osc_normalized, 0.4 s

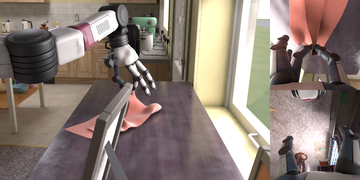R 454 73 1229, 0 0 -100, 0 100 0, 126, tips 0 -75 145, 23 74 147, 0 74 147, -23 74 147. L -287 770 1125, -9 19 -98, -43 -89 -14, 0, tips 0 7 144, 23 -78 145, 0 -8 150, -23 -77 145. Camera 606 828 1382, -96 -4 -28, -4 100 1

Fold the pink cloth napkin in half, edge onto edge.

[0.000, 0.000, 0.000, 0.000, 0.000, 0.000, -1.00, 0.000, 0.000, 0.000, 0.000, 0.000, 0.000, 0.000, 0.000, 0.000, 0.000, 0.000, 0.000, 0.000, 0.000, 0.000, 0.000, 0.000, 0.000, 1.00, 0.000, 0.000, 0.000, 0.000, 0.000, 0.000, 0.000, 0.000, 0.000, 0.000, 0.000, 0.000]
